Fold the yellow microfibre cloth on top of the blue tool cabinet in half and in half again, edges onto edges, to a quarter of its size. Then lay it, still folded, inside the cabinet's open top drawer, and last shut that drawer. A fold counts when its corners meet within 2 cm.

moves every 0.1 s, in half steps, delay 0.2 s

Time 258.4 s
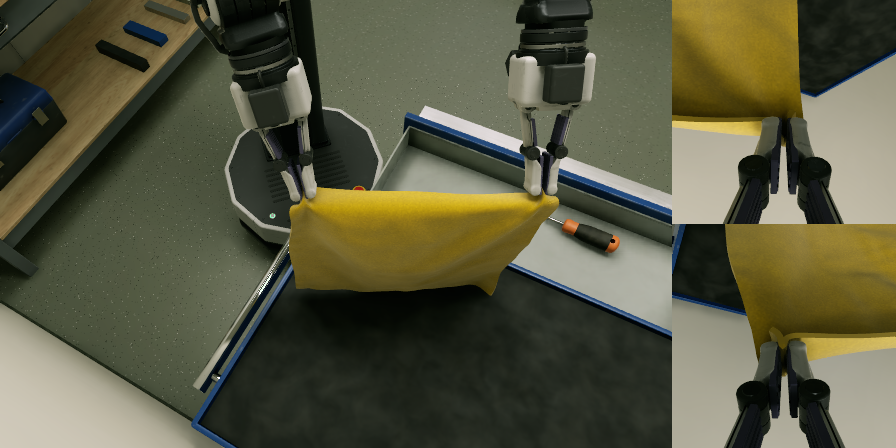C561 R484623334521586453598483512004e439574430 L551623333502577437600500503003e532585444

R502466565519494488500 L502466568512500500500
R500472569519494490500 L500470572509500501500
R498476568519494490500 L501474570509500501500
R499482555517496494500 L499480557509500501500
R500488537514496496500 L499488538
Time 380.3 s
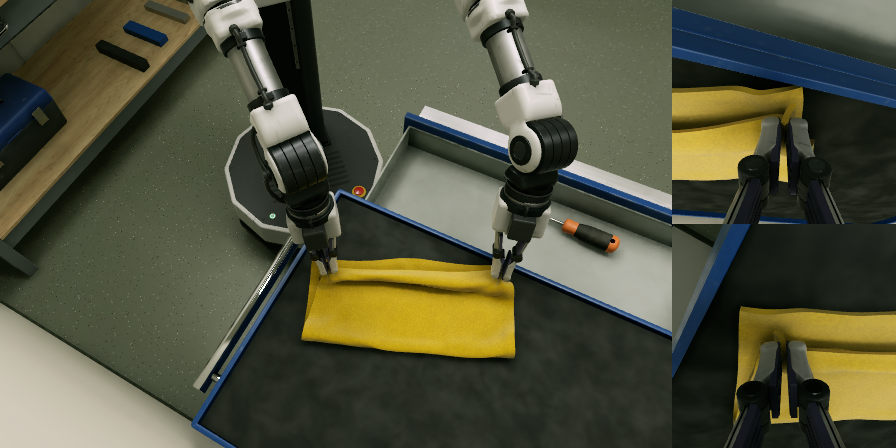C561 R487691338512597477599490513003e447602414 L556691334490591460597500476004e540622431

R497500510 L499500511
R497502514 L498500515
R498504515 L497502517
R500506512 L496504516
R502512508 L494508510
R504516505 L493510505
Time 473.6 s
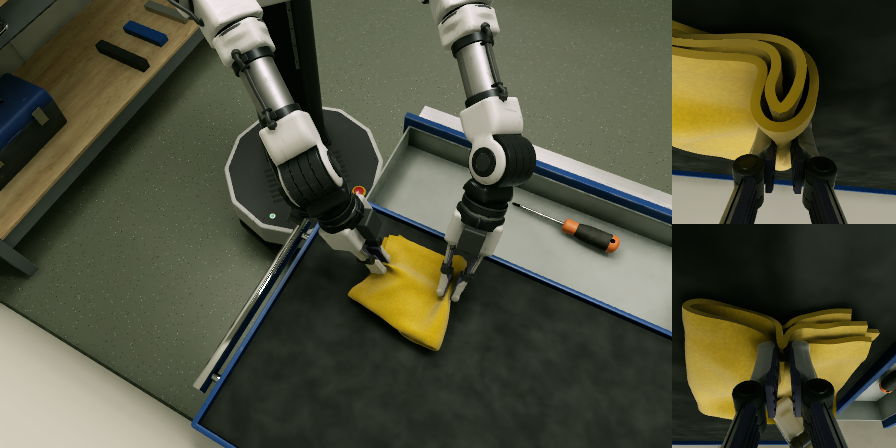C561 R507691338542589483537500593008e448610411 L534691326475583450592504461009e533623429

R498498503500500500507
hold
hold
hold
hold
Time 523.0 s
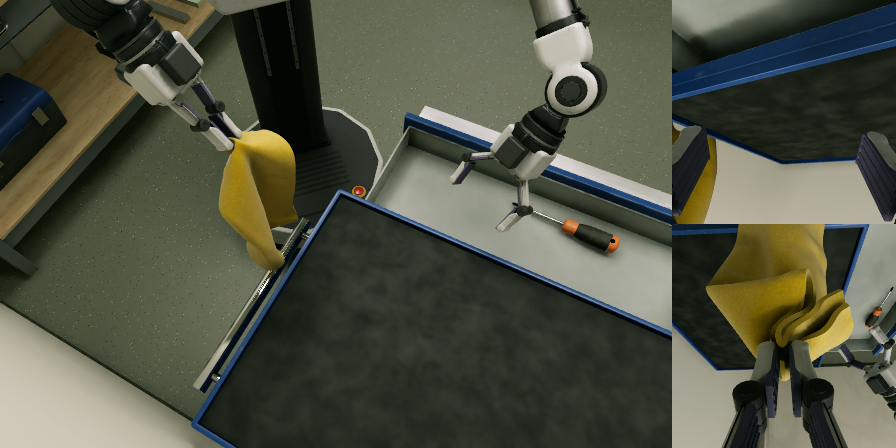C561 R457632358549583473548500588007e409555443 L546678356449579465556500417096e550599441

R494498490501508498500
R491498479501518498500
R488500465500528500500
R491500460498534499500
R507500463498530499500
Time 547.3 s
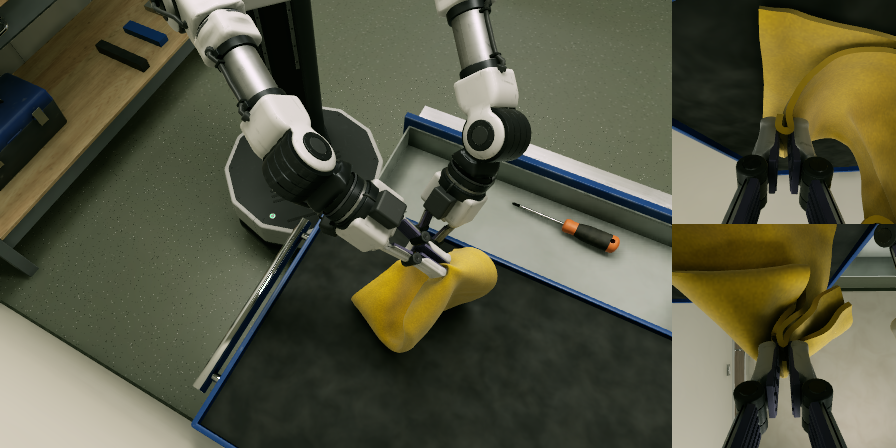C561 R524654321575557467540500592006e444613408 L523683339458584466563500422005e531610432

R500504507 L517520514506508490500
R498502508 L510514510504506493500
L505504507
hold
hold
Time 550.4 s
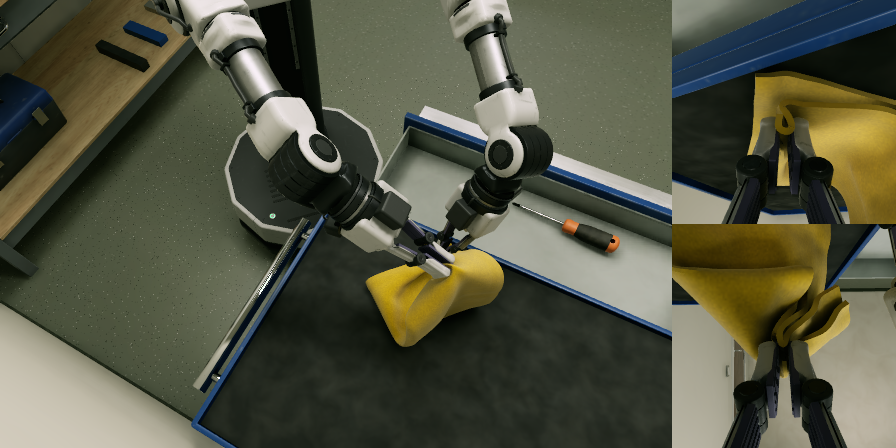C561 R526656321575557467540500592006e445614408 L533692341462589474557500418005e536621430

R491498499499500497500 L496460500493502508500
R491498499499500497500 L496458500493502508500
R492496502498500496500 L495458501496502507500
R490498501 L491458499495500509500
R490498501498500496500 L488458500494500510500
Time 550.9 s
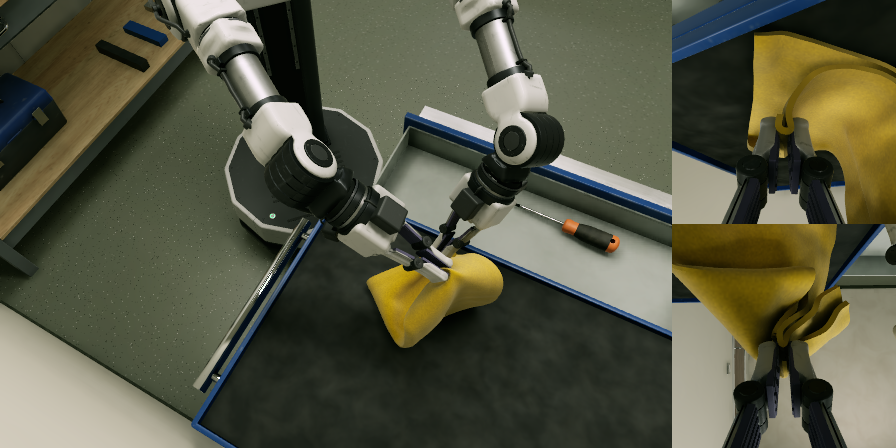C561 R525656320576556467540500592006e445616407 L532684340457586471556500417005e537617431

R490498501 L485462498491498511500
R491498499499502497500 L481462496491496511500
R490498501 L477464496490494513500
R490498501 L474466497490494513500
R490498501498502499500 L474464497490494513500
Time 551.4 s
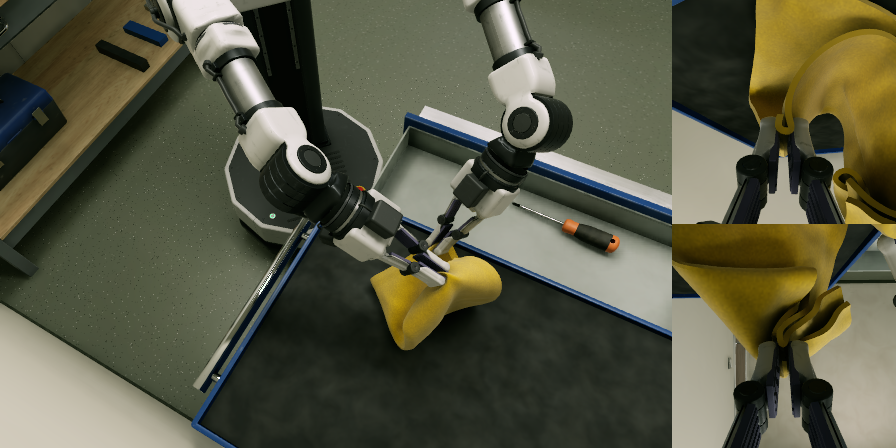C561 R524656318577554466540500591006e444616406 L529674338450580465557500418005e538612432

R492498502 L476468498491496511500
R493498505 L482474499492496509500
R493498505 L488484500496498507500
L493490500
L496496502499500502500
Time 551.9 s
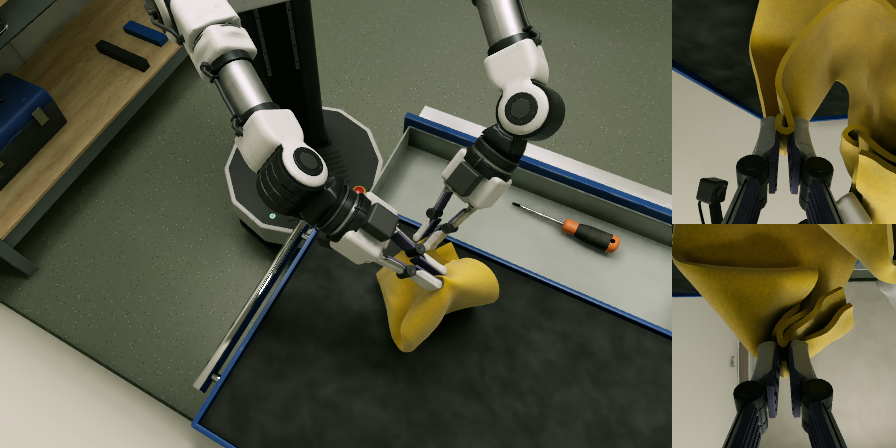C561 R523656317577553465541500591006e443616406 L524667337445572457561500421005e536605434

hold
hold
L497498505
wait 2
L497498505
hold
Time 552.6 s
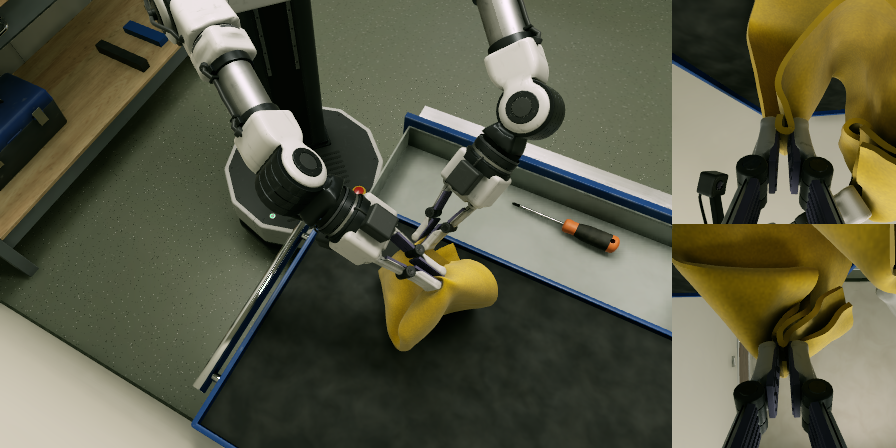C561 R523656317577553465541500591006e443617406 L524666336444571457561500421005e536605434

L497498505
hold
hold
L501504505502502497500
L506510506504502493500
L511518509505504491500
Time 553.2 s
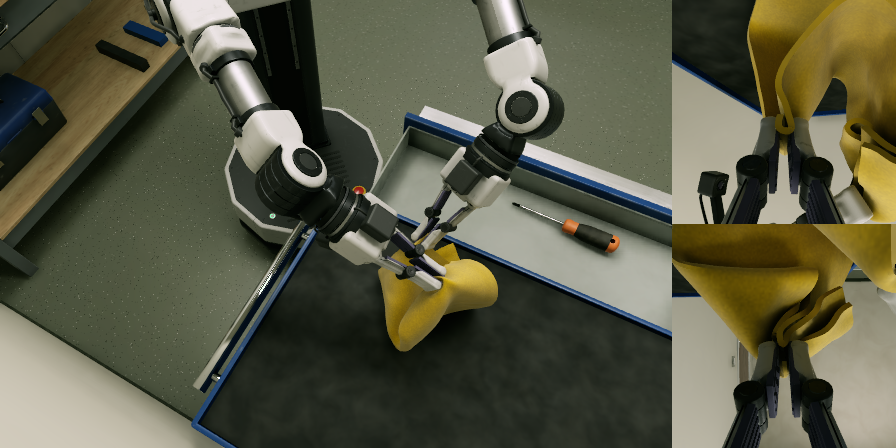C561 R523656317577553465541500591006e443617406 L524667337444571457561500421005e536605435

L514520508506506490500
L516524509509506489500
L516524509509506489500
L515524511507506488500
L512524511506506490500
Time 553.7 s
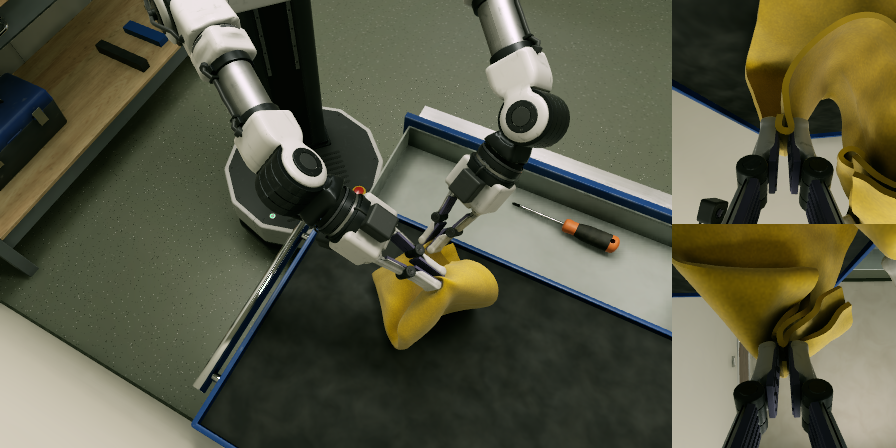C561 R523656317577553465541500591006e443617406 L527672337449578464558500418005e537609433

L512524511506506490500
L511524513506504490500
L507520511505504491500
L504512509503504495500
L500506507
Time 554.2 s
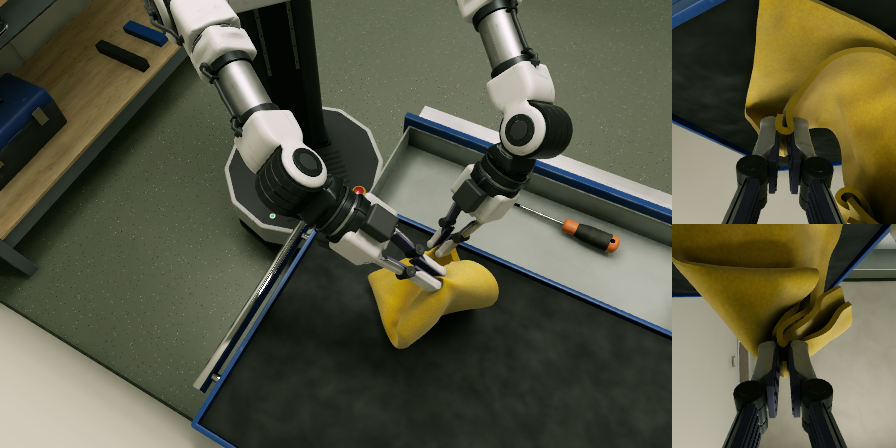C561 R523656317577553465541500591006e443617406 L531678339454584470554500416005e537616431

hold
hold
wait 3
L498498508
hold
L498496508
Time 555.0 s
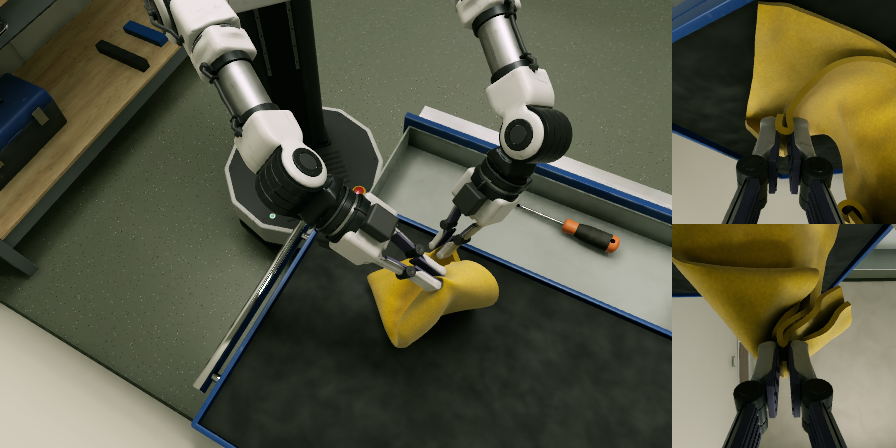C561 R523656317577553465541500591006e443617406 L532679339455585472553500415005e538618431

hold
hold
hold
L500504507501500498500
L504508509502502497500
L507514511504502493500
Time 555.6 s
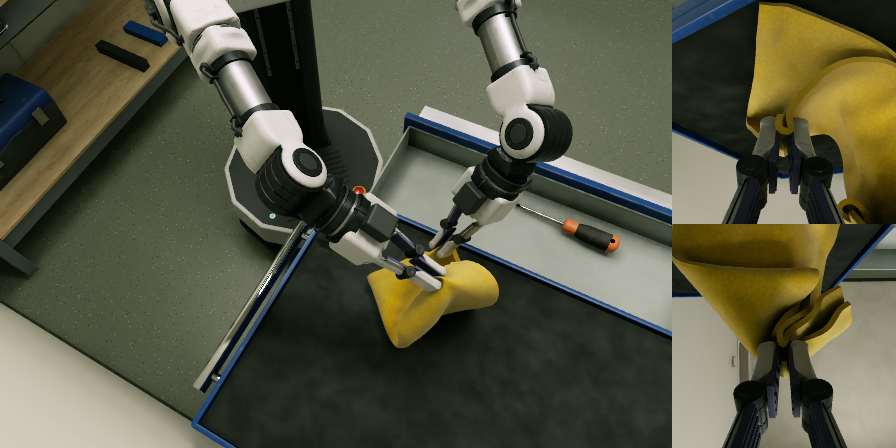C561 R523656317577553465541500591006e443617406 L532679339455585472553500415005e538618431

L510516510505504491500
L510518510505504491500
L511520513503504490500
L511520513502502492500
L509518512504502493500
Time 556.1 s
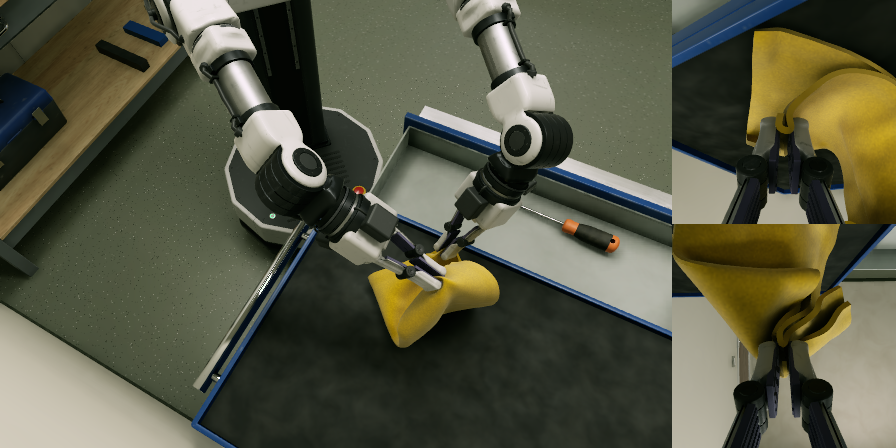C561 R523656317577553465541500591006e443617406 L534683340459588476551500414005e538623430

L506520513505502491500
L505522512505502491500
L503516511502502492500
L502510513
L499502511
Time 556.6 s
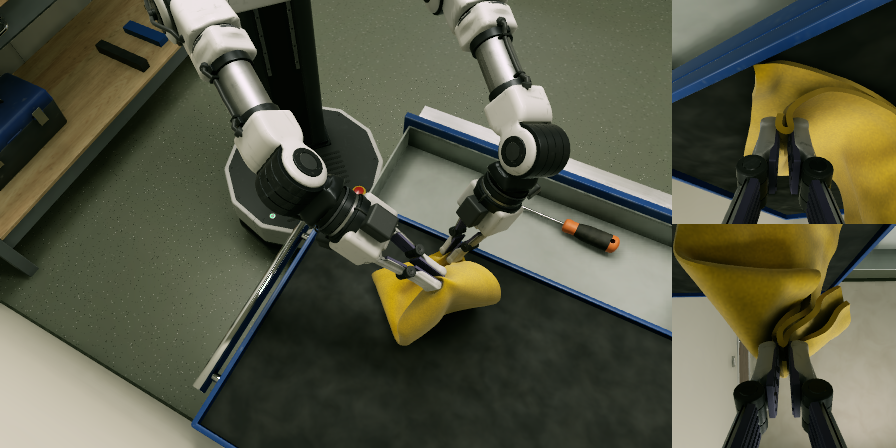C561 R523656317577553465541500591006e443617406 L537688341464591480549500413005e538630429

hold
hold
hold
hold
hold
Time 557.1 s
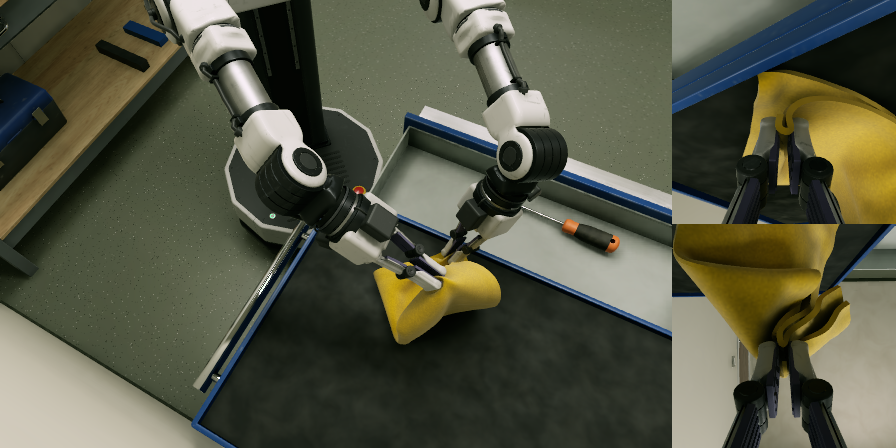C561 R523656317577553465541500591006e443617406 L538690341466592481549500413005e538632429

L495502513
L493508517
L491508520
L492506518501500498511
L495502513
hold
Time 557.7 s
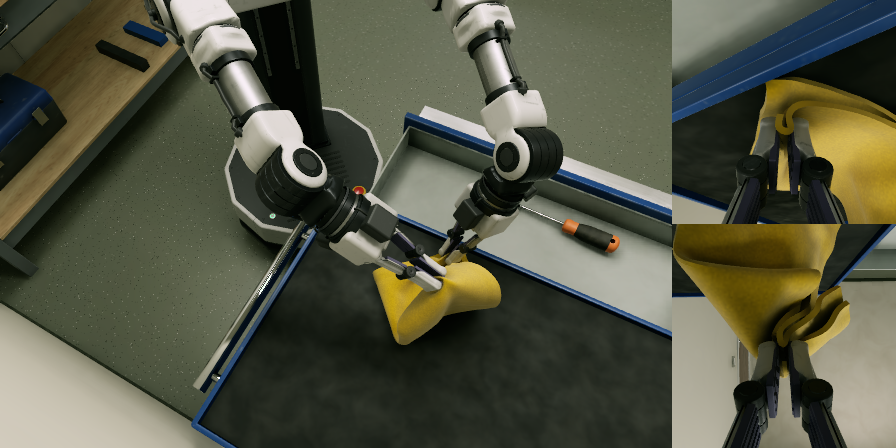C561 R523656317577553465541500591006e443617406 L537692343466592480549500413006e538627429

hold
L498498508500502500508
L496498511
L493498517500500500508
L490496517
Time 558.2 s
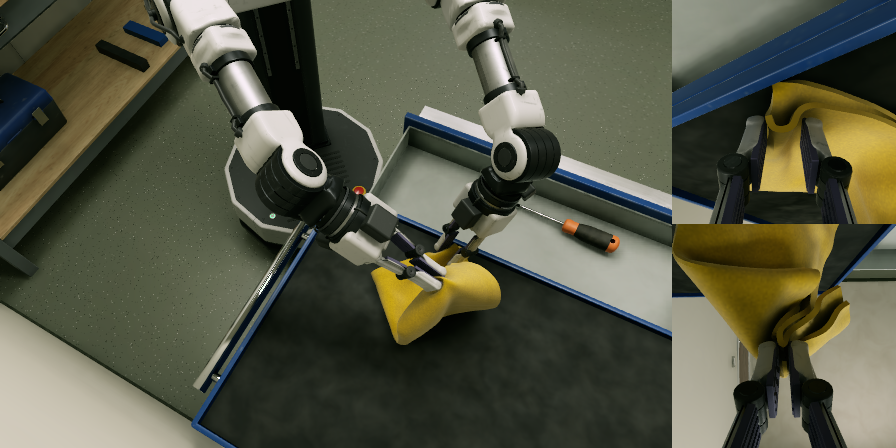C561 R523656317577553465541500591006e443617406 L537692343466592481548500412024e537625429

L490496517
hold
hold
hold
hold
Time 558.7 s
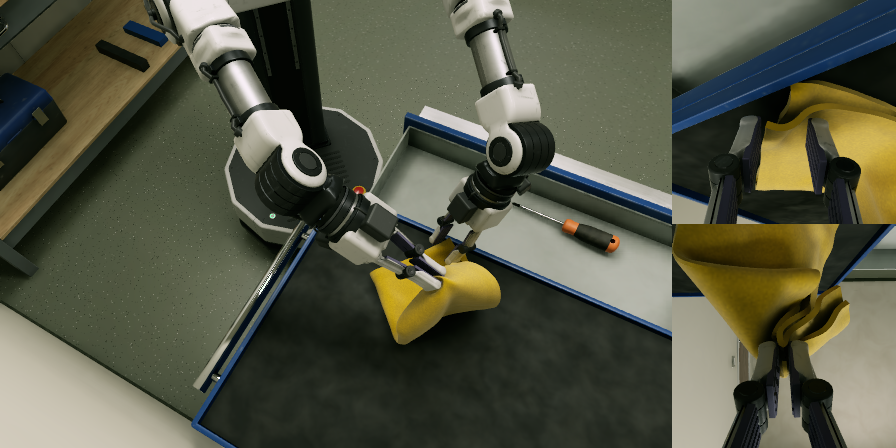C561 R523656317577553465541500591006e443617406 L535692345466592481548500412032e536619430

hold
L499488506500500500503
L497480505499500502504
L492478498
L485482489498500503500
L479494481497502505500
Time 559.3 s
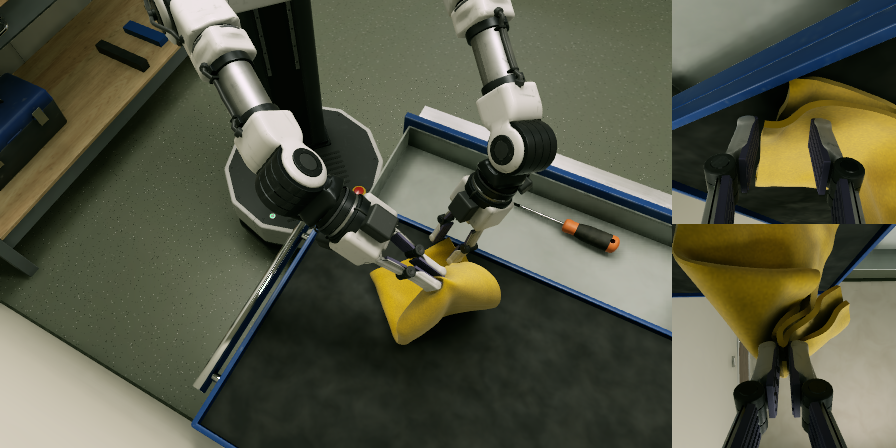C561 R523656317577553465541500591006e443617406 L536691345466592481548500412036e537618431

L478502478496502507500
L480508486
L485504494496500502500
hold
L494498510
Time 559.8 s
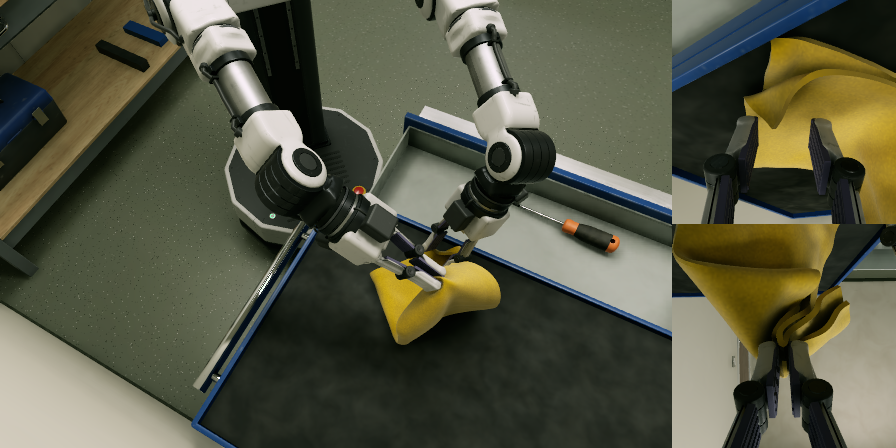C561 R523656317577553465541500591006e443617406 L532689340462590480547500412036e536633428

L497498514499500502500
L498500512
hold
L500498512500498500500
L507496511500494500500
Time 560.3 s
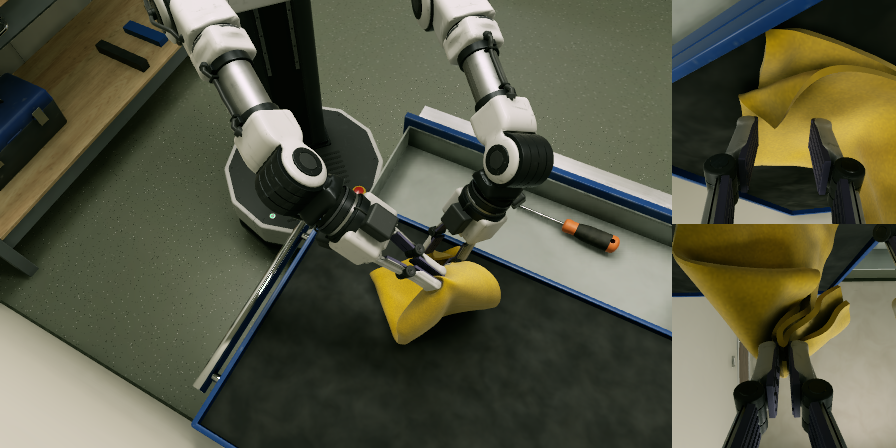C561 R523656317577553465541500591006e443616406 L531690339461590479547500412036e536636428

L517496514500492500500
L524496518500488500500
L526490519500490500500
L525482521
L520482518
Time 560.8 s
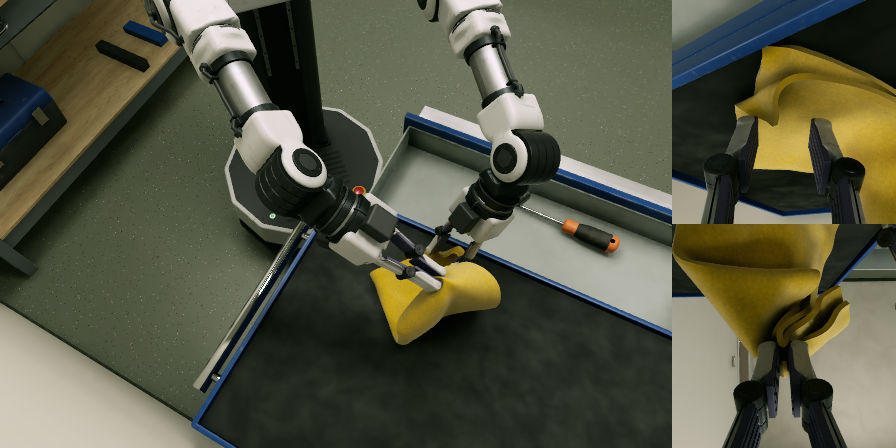C561 R523656317577553465541500591006e443617406 L534690339462590477552500414036e537629429

L514484515
L507492511
hold
L496498507
hold
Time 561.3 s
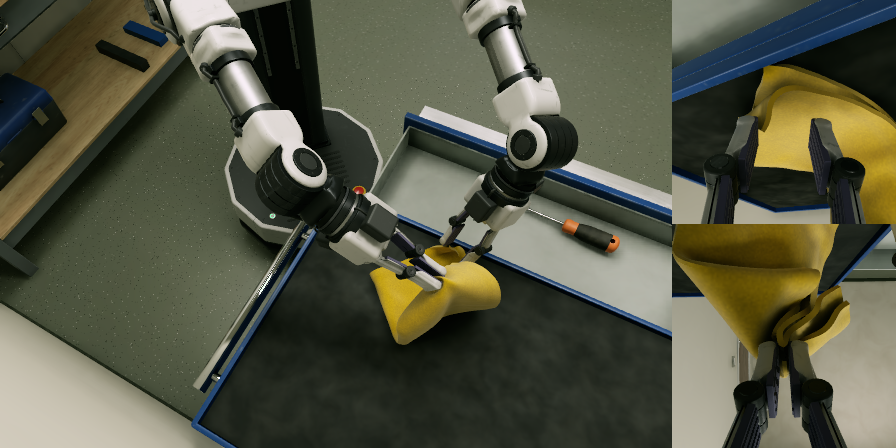C561 R523656317577553465541500591006e443617406 L539687342463590476554500416036e540622431

hold
L494496515499498502507
L489492524498496503514
L487484531497494505500
L486478533494494506500
L487470523493492508500
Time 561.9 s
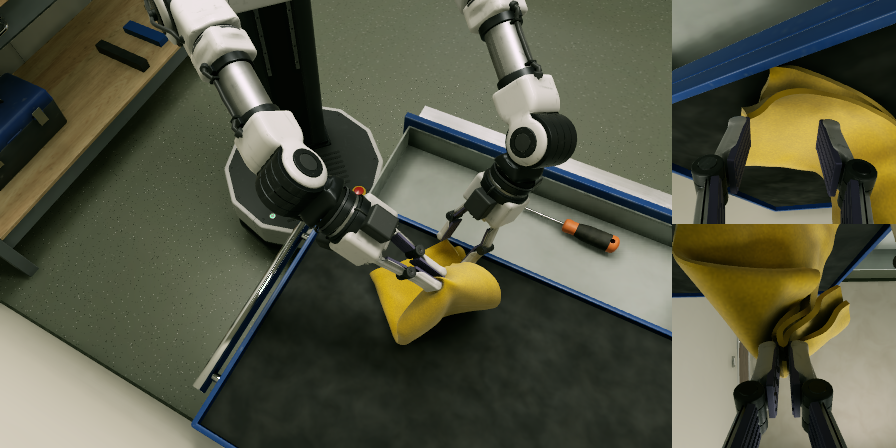C561 R523656317577553465541500591006e443617406 L539687343462589475555500416049e540617432

L488468509495492509494
L485478489496496507500
L481494477497500505491
L476506470498500503500
L474508469498500503496
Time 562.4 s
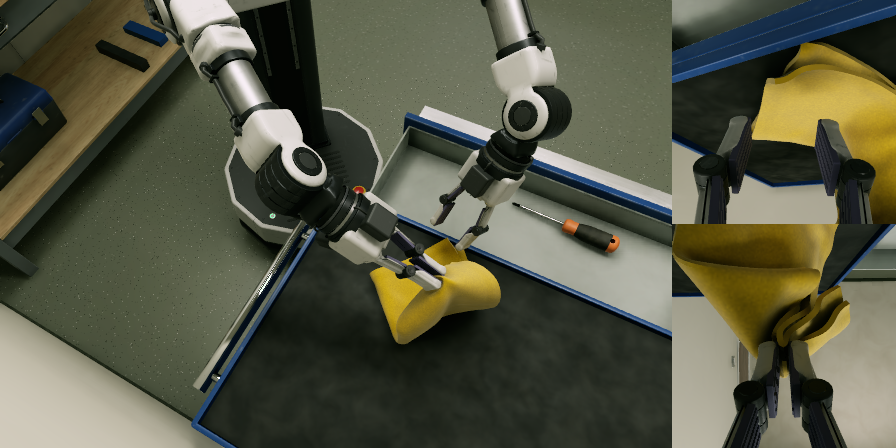C561 R523656317577553465541500591006e443617406 L536681347458586469560500420044e539605435

L473510471
L474514476496500502500
L473520482
L474526490
L478522494
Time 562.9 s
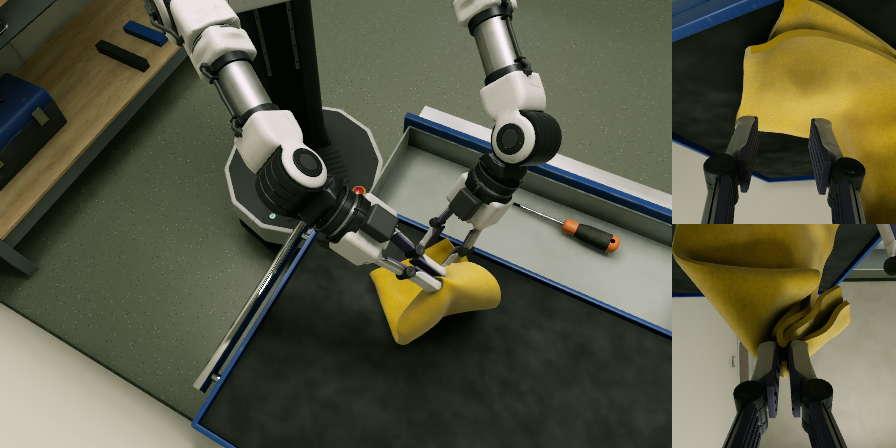C561 R523656317577553465541500591006e443617406 L530683338456584468559500420036e536617431

L485514498
hold
hold
hold
hold
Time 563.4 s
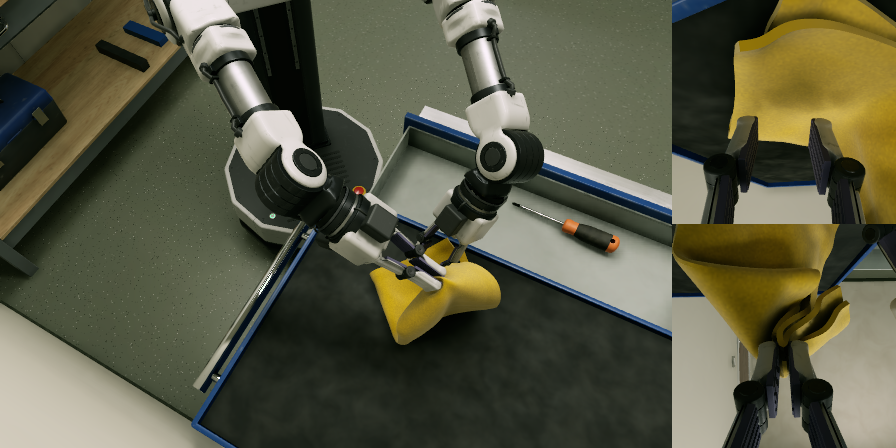C561 R523656317577553465541500591006e443617406 L526688335456584468559500420036e534623429

hold
L497514505
L497530505
L498532508
L499520506
L499510506
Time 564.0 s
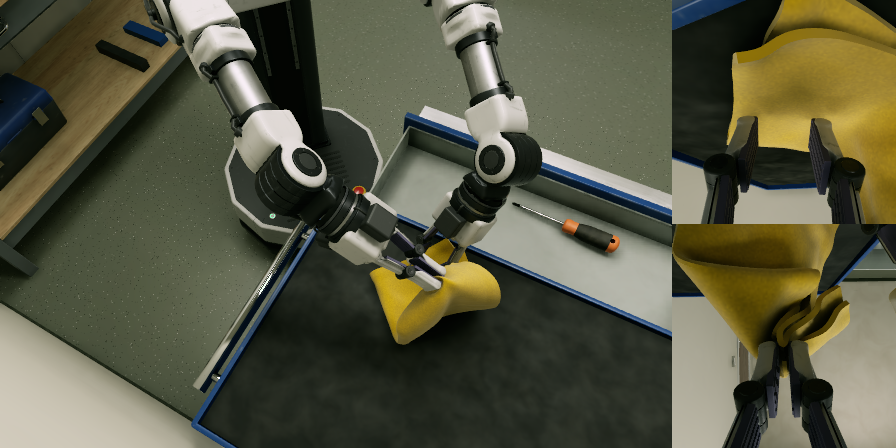C561 R522656317577553465541500591006e443617406 L526691335456584468559500420036e534625429

L498506508500500500497
L498504508
hold
hold
hold
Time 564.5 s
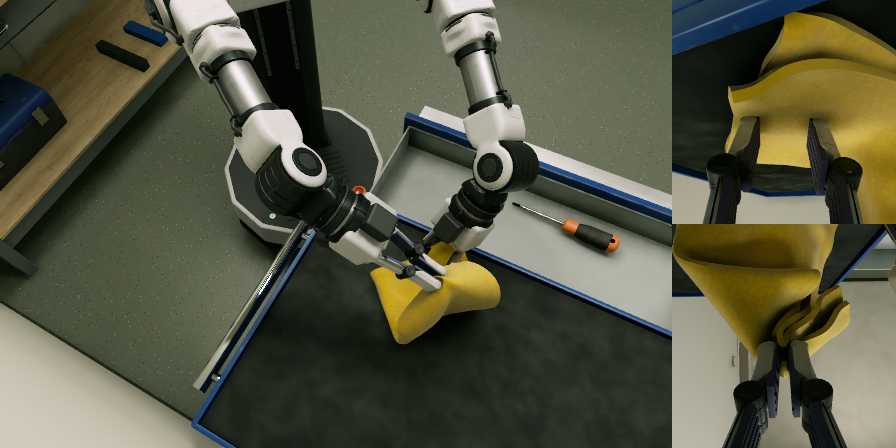C561 R522656317577553465541500591006e443617406 L526694336456584467559500420033e535627429

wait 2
R496500507 L490502506501496498500
R496504507 L482502503501490498500
R496506507 L473502503504486498500
R496506507500498500500 L467502502504482498500
R496506507 L465504501502482497500
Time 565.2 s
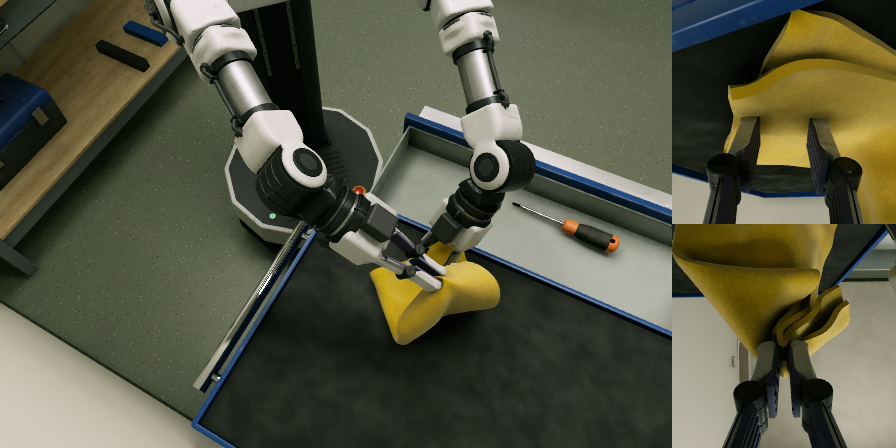C561 R523656317577553465541500591006e443617406 L525695335457584466562500421033e534626429

R495506509502498501500 L465502501502482497500
R495506509 L466504503502482497500
R496506507 L466504503504482498500
R496508507 L466504503503484499500
R496508507500498500500 L463502504501488498500
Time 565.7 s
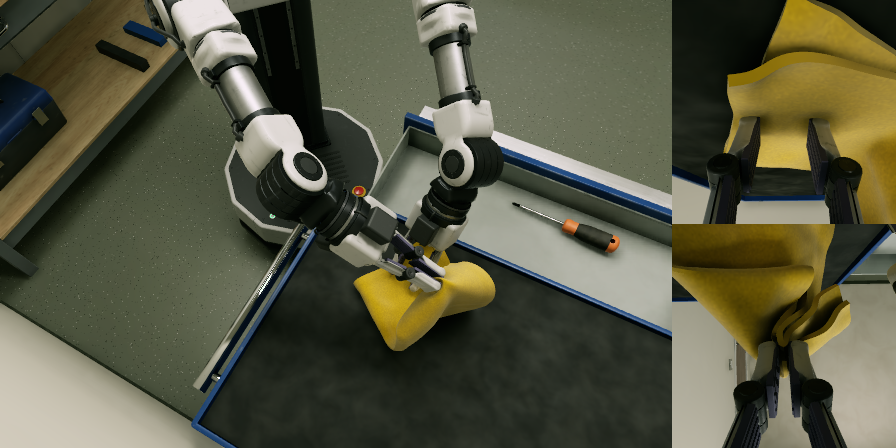C561 R523658317577554466540500592006e443619405 L518695335465586462573500432033e527619429

R495508509 L465502505501488498500
R495506509502498501500 L465504505501488498500
R495504509 L465504505503488499500
R495506509 L467504506502490501500
R496506507499500502500 L472504505500492500500
